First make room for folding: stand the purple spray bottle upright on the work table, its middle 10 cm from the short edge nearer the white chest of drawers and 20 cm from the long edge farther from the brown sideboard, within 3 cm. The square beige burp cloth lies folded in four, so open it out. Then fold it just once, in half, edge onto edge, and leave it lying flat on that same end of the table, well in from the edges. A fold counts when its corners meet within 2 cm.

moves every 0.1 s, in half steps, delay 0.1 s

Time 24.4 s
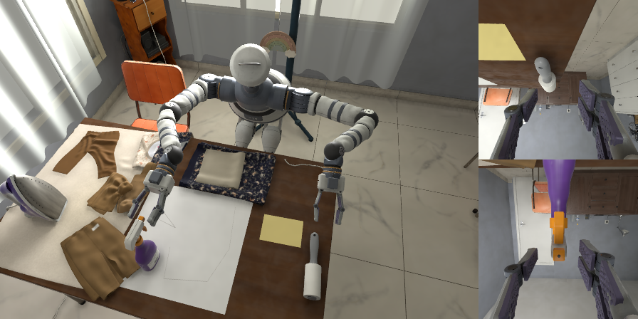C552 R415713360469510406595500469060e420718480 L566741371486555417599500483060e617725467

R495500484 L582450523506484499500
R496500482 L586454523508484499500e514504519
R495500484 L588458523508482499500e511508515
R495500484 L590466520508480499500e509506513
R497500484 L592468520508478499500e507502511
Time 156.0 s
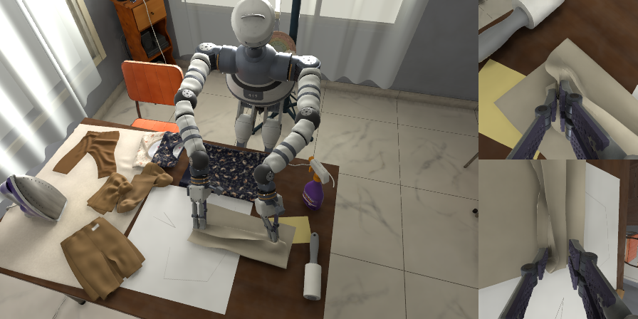C552 R454758378498578437473439426031e439701478 L519757363514583446411487456003e552700446

R500502500
hold
R500502500
R500500500
hold
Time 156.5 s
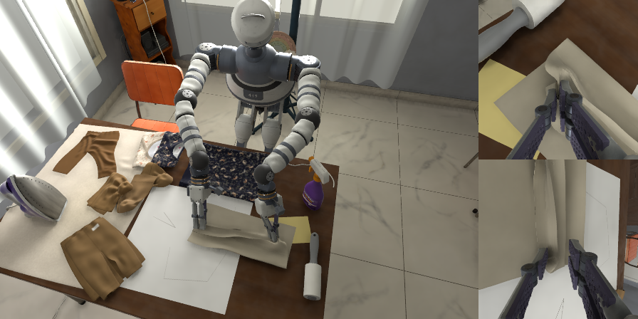C552 R454759378498578437473439426030e439701478 L519757363514583446411487456003e552700446

hold
hold
hold
hold
hold
R501500506
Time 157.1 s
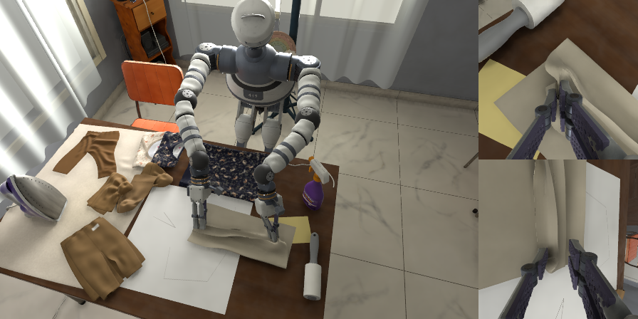C552 R454759378498578437473439426031e439701478 L519757363514583446411487456003e552700446

R503500512
R505500516
R505500516
R503500516
R506500518
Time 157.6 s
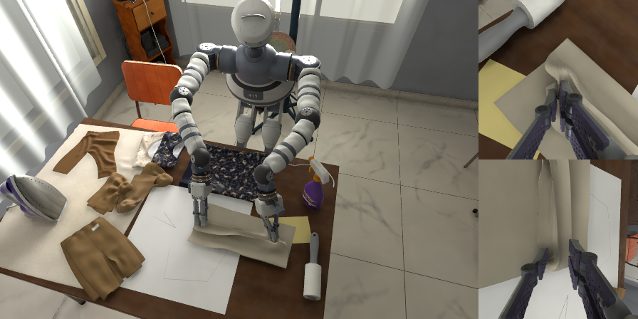C552 R455758381497578437473439426031e435699479 L519757363514583446411487456003e552700446

R506502518
R505500516
R503500514
R503500514
R503500510
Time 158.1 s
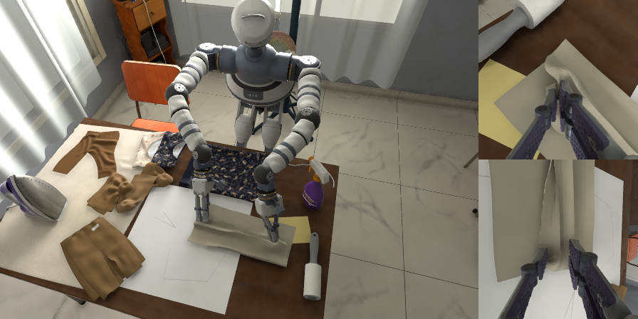C552 R456758385498578437473439426030e431696481 L519757363514583446411487456003e552700446

hold
hold
hold
hold
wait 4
L496478502
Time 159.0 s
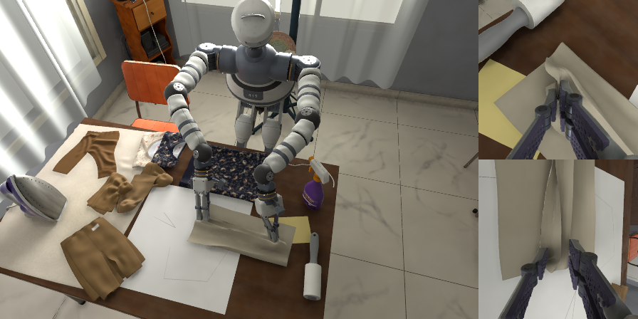C552 R456758386498578437473439426031e430695481 L519757363514583446411487456003e552700446

L493456507
L491442511
L491442511
L489440511
L485440513
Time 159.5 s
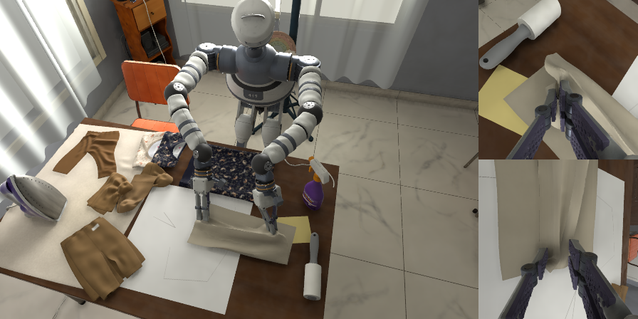C552 R456758386498578437473439426031e430695481 L517744365514583446411487456003e553694446

L483442515502500502500e499474506
L481442518e497476506
L483444517502500502500e492474505
L479442518502500502500e489472509
L481444518502500502500
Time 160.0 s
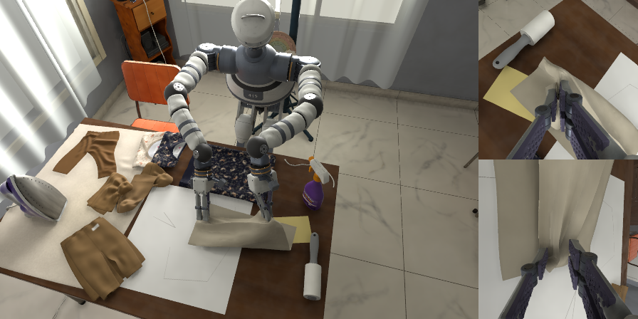C552 R456759386498578437473439426030e430695481 L512728369513584447411485456003e553686447

L481446518502500502500
L485458515502500502500
L489464511
L492480505
L496492502
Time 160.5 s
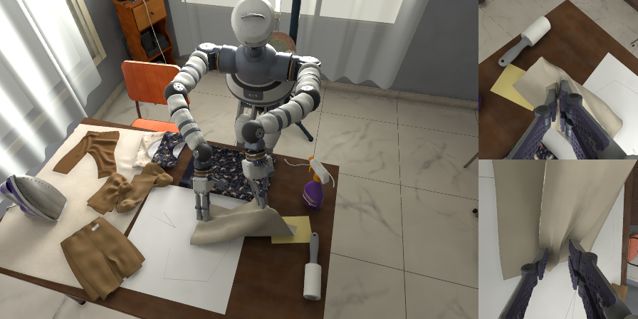C552 R456758386498578437473439426030e430695481 L508716373511585448411484456003e549679449

hold
hold
hold
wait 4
R502484504496500500519 L500496500
R507470511492500501500 L500494500
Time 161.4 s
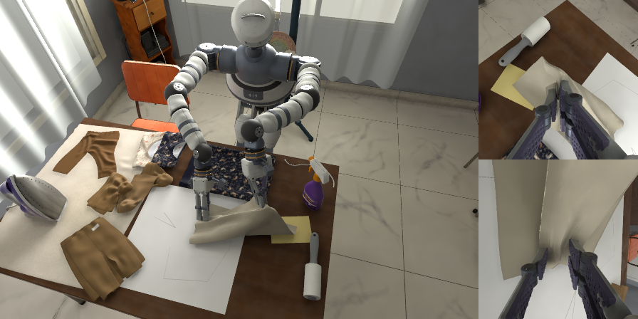C552 R456758386498578437473439426031e430695481 L508716373511585448411485456003e549679450

R518478523488500503500e477484512 L498492500
R528494528484500503500e465530513 L498494500
R536502523482500504500e467578511 L498496500
R537502513482502504500e483598510 L500496500
R537504505482502504500e501590506 L500494500
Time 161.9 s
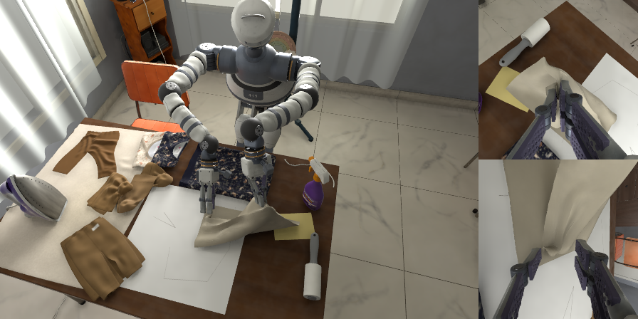C552 R462754392496570428475430433050e423699484 L507715373511585448411485456003e548678450

R532506501484502501500e510572503 L500496500
R522506500490502501500e510544503
L500498500
hold
hold
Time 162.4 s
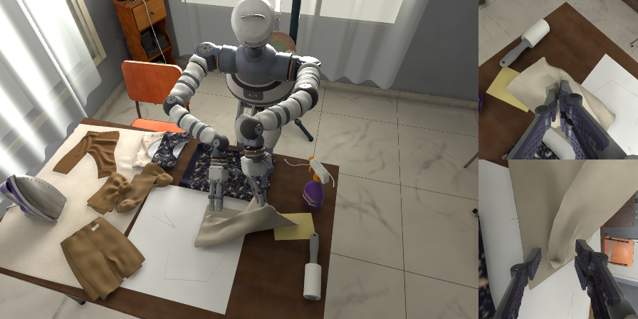C552 R469755392494562422475423441050e424713485 L507713373511585448411484456003e548678450

hold
hold
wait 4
R511498493500500500516
R521496484498498500500
R527494482
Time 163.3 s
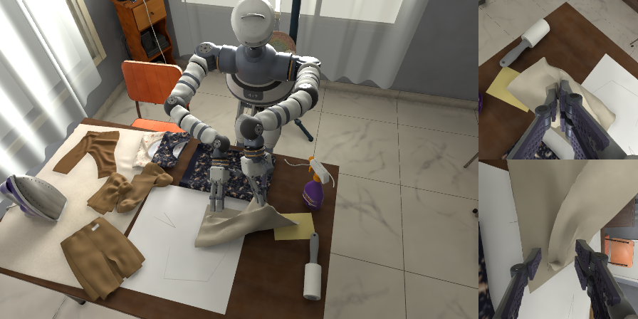C552 R470755391494562421475423442050e425714484 L507714373511585448411485456003e548678450

R527494482498500500500
R527496482
R527496482498500500500
R522498478494500501500
R516500475490500501500
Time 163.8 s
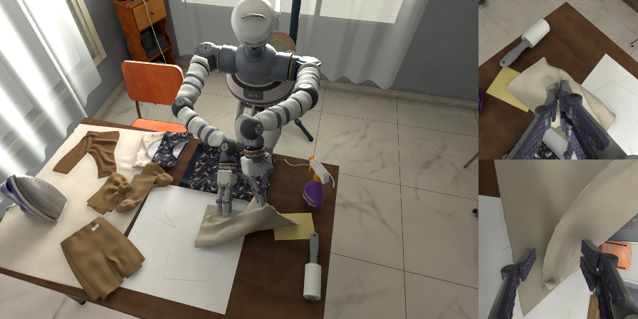C552 R477754386494560420475422443066e433713481 L507714373511585448411485456003e548678450

R506500471488500501500
R495500470488498499500e512516499
R489500471488498499500e508522501
R486500473486500501500e506520503
R478500482488500501500e498516502
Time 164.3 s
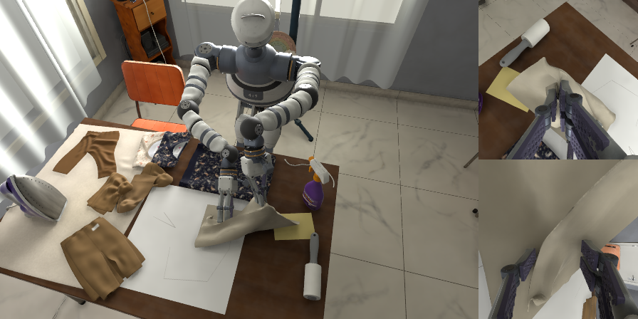C552 R477754378494552415476416451065e439716480 L507714373511585448411485456003e548678450

R473498490e485510507
R468500499496500500500
R466500505
R468500507498500500500
R468500505
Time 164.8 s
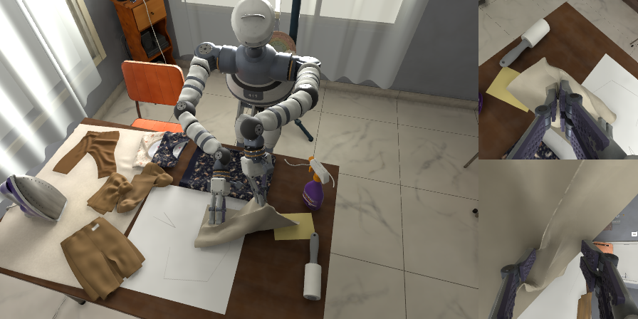C552 R469754377494548412476414455065e435718482 L507714373511585448411485456003e548678450

R470502505
R474500504
R484500503
R494500501498500500500
hold
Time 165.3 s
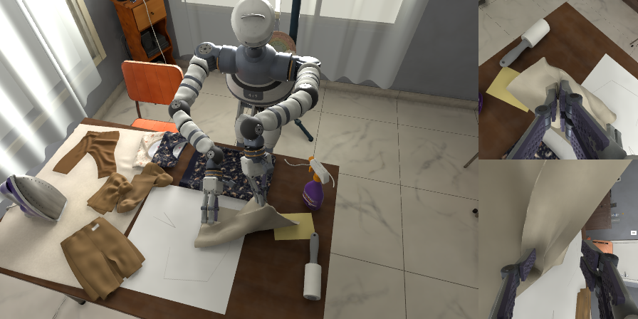C552 R463754378494547412476414455066e429718484 L507714373511585448411485456003e548678450

hold
hold
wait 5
R505490514504502500500 L494486501
R512482527508502499500 L490474501498500502500
R521484532510500499500 L488466503
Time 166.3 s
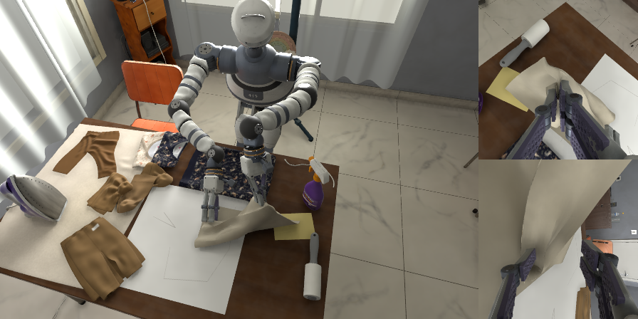C552 R464752380493548413476414455066e428718484 L507712373511585448411484456003e547677451

R527496532512500499500 L490470501496500500500
R531498530512500499500 L488470501
R533500529510500499500 L488470501498500500500
R532500525510500499500 L488470501496500502500
R528502520510500499500 L492476501
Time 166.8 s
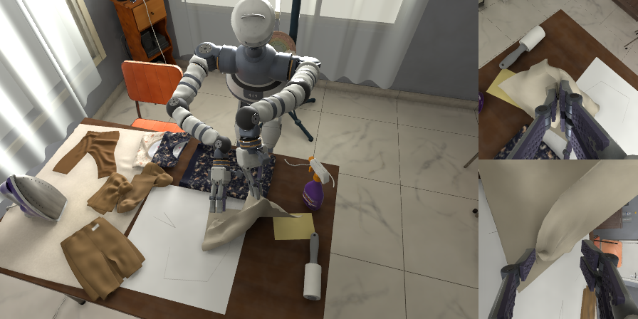C552 R472751388494556417475419447066e427715484 L504703374510584446412482457003e541674453

R517500511
R506500505 L498496500
hold
hold
hold
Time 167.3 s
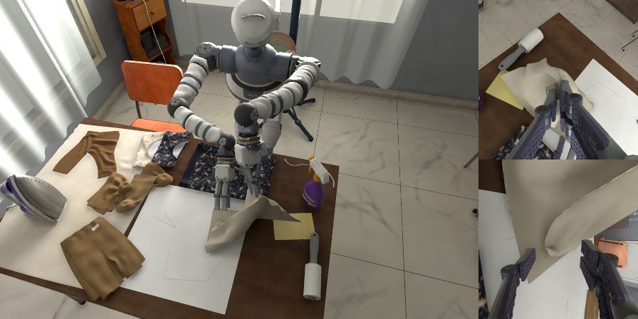C552 R475751390494559419475421444065e429715483 L503701374509583445412481457003e539673454

hold
hold
hold
hold
hold
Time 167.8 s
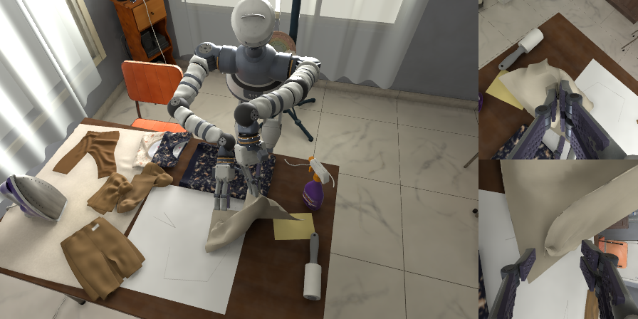C552 R475751390494559419475421444066e429714483 L503701374509583445412481457003e539673454

hold
R496494504499494514500 L500492500498502500500
R493488511498486528500 L498484500496502500500
R491484515497484534500 L496478502494500501500
R493486515497484534500 L494478503492500499500
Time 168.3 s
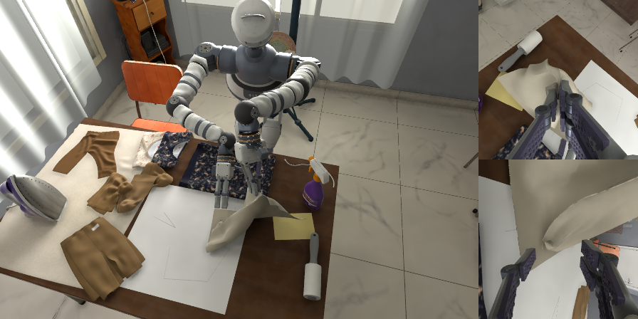C552 R474749392492557418489418444066e428713483 L502699374509582443411480458003e540672455

R493486513497484532500 L496476500490500499500
R491486513499484532500 L496474500490500501500e510494499
R493486515499484532500 L496474502492500501500
R495486514497484532500 L496476500492502499500
R495486514497484534500 L496472500492502499500
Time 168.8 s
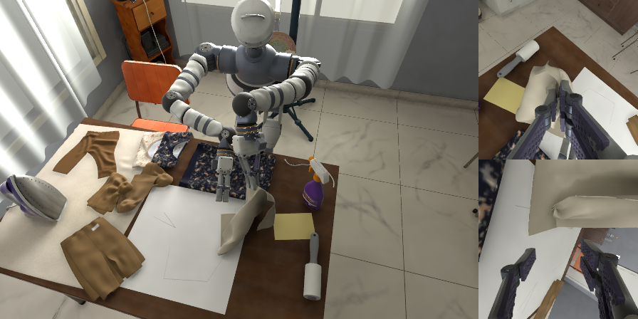C552 R472745396488551415524418448065e425707483 L501692374509577437411477460003e542670455

R495488514499484532500e492486503 L494474503492500501500
R497490512499484532500 L494474503490500501500
R497494510497484532500 L496474500490500499500
R499492508497484532500 L496474500492500501500
R497492510499484534500 L494474503492502501500
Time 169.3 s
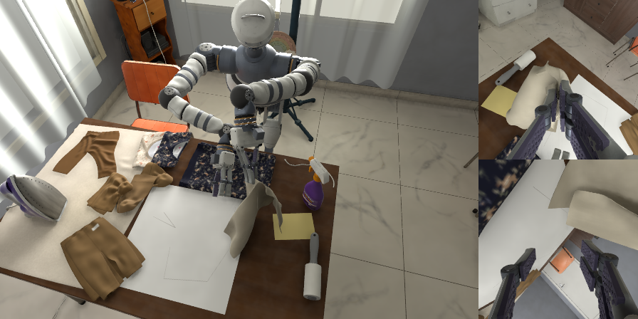C552 R471743399487544411555429456065e422703484 L500685374509572431411475462003e542666456

R497494510499484534500 L494474503490502499500
R499494510497484532500 L496474500490500499500
R499494510497484532500 L496474500492500501500
R499492512497484532500 L496474502492500501500
R499492512499484532500e500468502 L496474502490500501500
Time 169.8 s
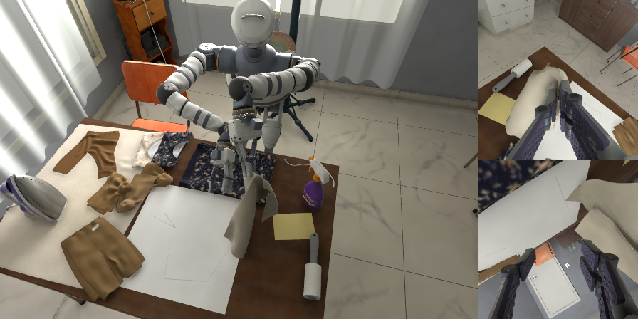C552 R470741402488537408581450469065e421697485 L499678375509566425411472465003e543664458

R501492510497484532500e512448499 L494474501490502501500
R501494510497484532500e526428498 L496476500492502501500
R499494512499484532500e540418499 L498480500494500499500
R501494512499484532500e560408501 L496482502494500499500e498500500
R501494512499484532500e589400502 L496484502494500501500
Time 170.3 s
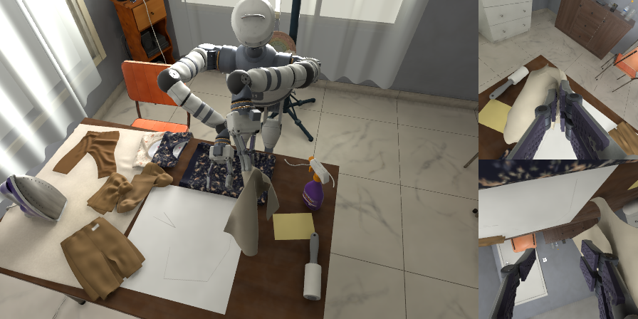C552 R471739405492531405596477485066e426682485 L498671375509560421411469467003e543661459

R501496510500488528500e621406506 L498490500
R501494508500490522500e674412517 L500490500496502500500
R499492506500494520500e679440525 L498494500
R496490504499498514500e612474521 L500496500498500500500
R498498502501502506500 L498498500
